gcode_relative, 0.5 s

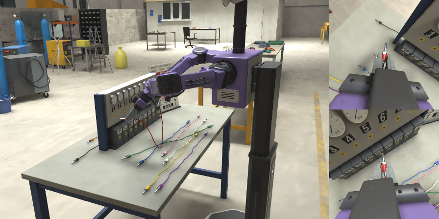R 549 35 224, 60 -22 -77, -33 -94 1, 15. L 512 339 225, 56 32 -76, 50 -87 0, 14. Base. Camera -369 1524 729, 47 -83 -30, -87 -49 -2

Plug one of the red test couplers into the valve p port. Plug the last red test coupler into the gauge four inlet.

T1 G91 G1 X32.6 Y36.7 Z1.3 A-0.2 B0.0 C17.1 S0.2
T2 G91 G1 X38.3 Y-58.5 Z-49.3 A-0.1 B-0.1 C-18.9 S0.5
